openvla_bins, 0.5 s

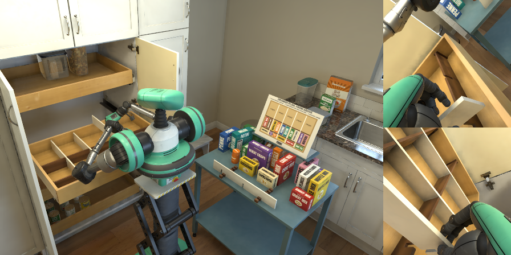R -546 20 2107, -30 68 67, -75 27 -60, 3, tips 14 37 124, 24 54 125, 7 55 125, -10 43 56, -22 42 51. L -402 106 1973, -18 76 63, -75 31 -58, 20, tips 15 -22 124, 16 -71 126, 6 -43 74, -10 -40 66, -21 -39 60. Base. Camera 2153, 4 -86 -50

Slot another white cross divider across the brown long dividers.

128 128 128 128 128 128 0 128 128 128 128 128 128 128 128 128 128 128 128 128 128 128 128 128 128 128 128 128 20 128 124 128 128 135 128 128 128 128 128 128 128 128 128 128 128 128 128
